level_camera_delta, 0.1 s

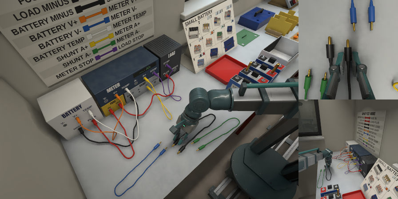R 88 681 288, -27 93 -26, -68 0 73, 14. Base. Camera 700, -5 80 60, 100 6 0

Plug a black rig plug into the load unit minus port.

R500477500500500500486 B500500500
